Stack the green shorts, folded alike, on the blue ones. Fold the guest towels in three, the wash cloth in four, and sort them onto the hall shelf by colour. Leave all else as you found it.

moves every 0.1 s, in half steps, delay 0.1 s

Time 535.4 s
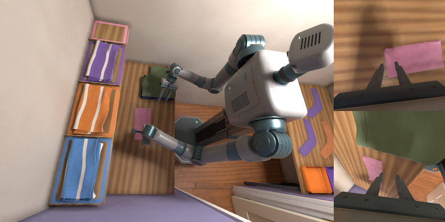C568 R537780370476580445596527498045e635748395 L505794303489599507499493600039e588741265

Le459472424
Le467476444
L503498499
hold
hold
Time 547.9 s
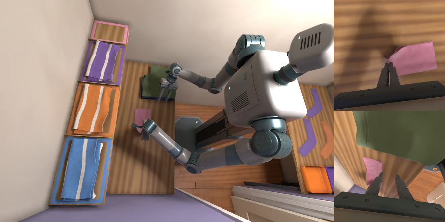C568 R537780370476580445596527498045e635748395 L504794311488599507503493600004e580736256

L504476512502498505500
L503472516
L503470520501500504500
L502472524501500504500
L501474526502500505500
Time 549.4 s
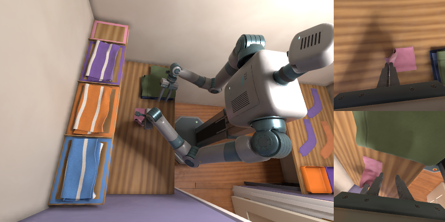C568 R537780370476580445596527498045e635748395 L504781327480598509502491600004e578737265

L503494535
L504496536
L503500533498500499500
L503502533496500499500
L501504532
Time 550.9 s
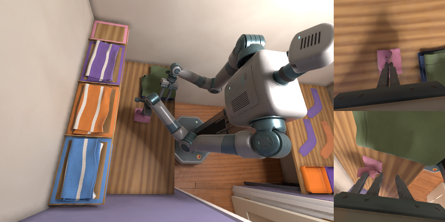C568 R537780371476580445596527498045e635748395 L503786348483598504502497600004e573733286

L501522522495500496500
L502524520495500496500
L503526516495500496500
L501524515
L499524515494500498500
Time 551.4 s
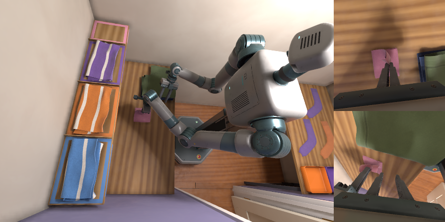C568 R537780371476580444596527498045e635748395 L503793354487599499502501600004e571730293

L499526515494500498500
L500522511495500496500
L501516504
L501506503
hold
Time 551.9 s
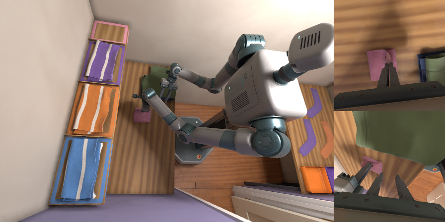C568 R537780371476580444596527498045e635748395 L503798356489599496502505600004e569728298

hold
hold
L502492494
L504486489501500503500
L506476483503500503500e504510472
L507468479507500505500
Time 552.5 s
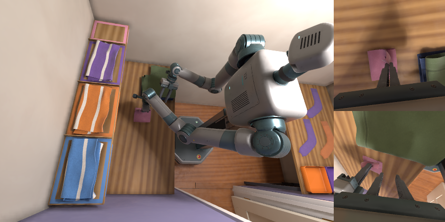C568 R537780371476580444596527498045e635748395 L503797355488599496502504600004e570728298

L507466475507500505500
L508468471507502505500
L507468468505502504500
L505468468505500504500
L504472465504500506500
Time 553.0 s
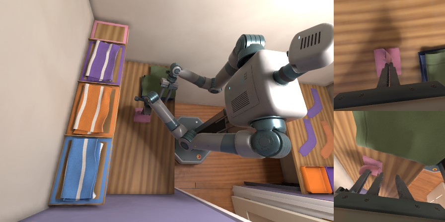C568 R537780371476580444596527498045e635748395 L504790350485599501503499600004e572732288

L502474465504500506500
L503478463504500506500
L503480463505500504500
L503486461506500502500
L503488461
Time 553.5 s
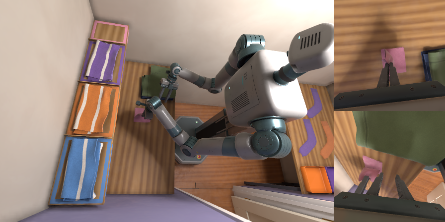C568 R537780371476580444596527498045e635748395 L504785342481598505503495600004e575735280

L501492460
L503492461502500501500
L502496458503500499500
L502496458504500499500
L503498463
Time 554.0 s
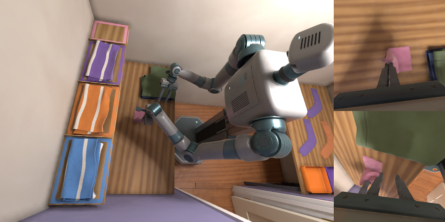C568 R537780371476580444596527498045e635748395 L504783333481598508503493600004e577736272

L504498472
L502498488
L503500503498500499500
L502500520496500499500
L503500529494500498500
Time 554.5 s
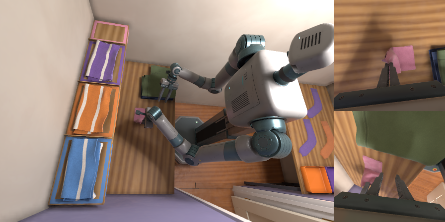C568 R537780370476580445596527498045e635748395 L505784329481598508503492600004e579737268

L502500530
L503502533496500499500
L502506530494500500500
L502506530494500500500
L503508529494500498500
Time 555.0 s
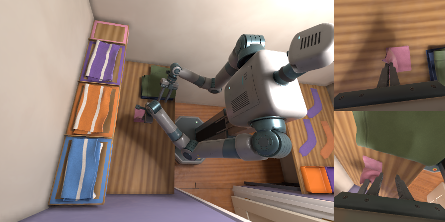C568 R537780371476580445596527498045e635748395 L505785337482598504502496600004e576736275

L501510528494500498500
L503514529492500497500
L503518527492500497500e482488532
L504518525492500497500
L501518522492500497500
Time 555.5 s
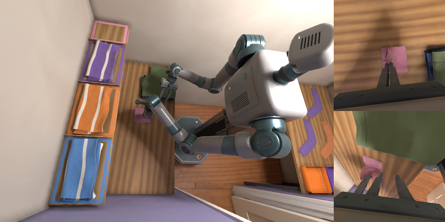C568 R537780371476580445596527498045e635748395 L505788343484599498502502600004e574734283

L501518522492500497500
L503520520492500497500
L503522520492500497500
L502522520492498497500
L501524515492498497500
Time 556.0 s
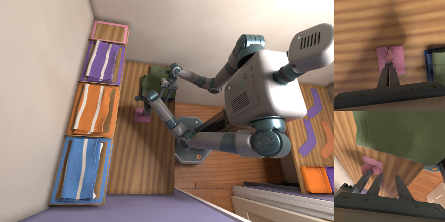C568 R537780371476580445596527498045e635748395 L505793348487599493502508600004e571731290

L502526513492500497500
L503524510492500497500
L501518509
L501508503497500501500
hold
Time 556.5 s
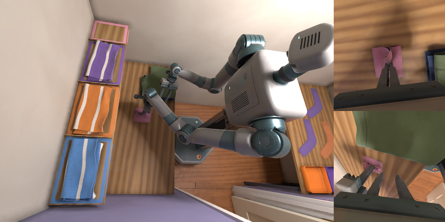C568 R537780371476580444596527498045e635748395 L505799351489598486502514599004e569728297

L503498499
hold
hold
L501490498502500501500
L501478498506500500500
L502464494512500502500
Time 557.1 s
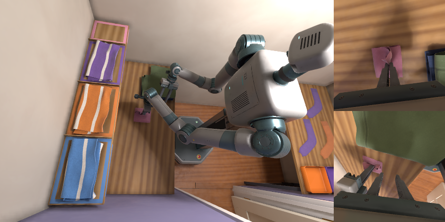C568 R537780371476580444596527498045e635748395 L505799351488598486502514599004e569728297

L501456490516500503500
L502454482515502505500
L502456475513502507500
L501460466508500507500
L501464462509500505500
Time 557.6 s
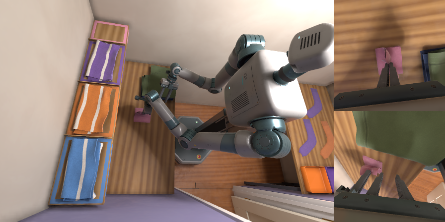C568 R537780371476580444596527498045e635748395 L505790349485599497502504600004e572732289

L500472458509500505500
L500478453509500505500
L500484451508500503500
L501490449506500500500e505506449
L499492449506500500500
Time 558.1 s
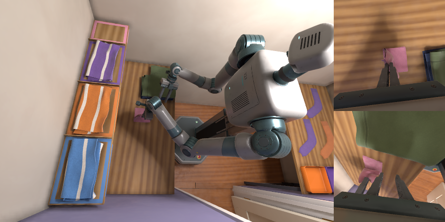C568 R537780371476580444596527498045e635748395 L505784340481598503502497600004e576735278

L499492449506502500500
L501494449507502498500
L501498449507500498500
L503506450505500498500
L501512449502500494500
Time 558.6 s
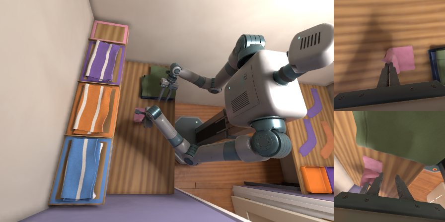C568 R537780371476580444596527498045e635748395 L504783329482598508503492600004e577736267

L498520451502500494500
L497526454502500494500
L498530457502500494500
L501532462500500494500
L502534465
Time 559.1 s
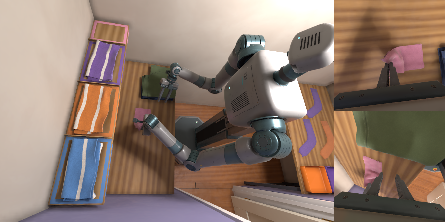C568 R537780370476580444596527498045e635748395 L504787318485598510503490599004e579737259

L502538469499500496500
L503534473499500496500
L502526482
L502510494
L502498505
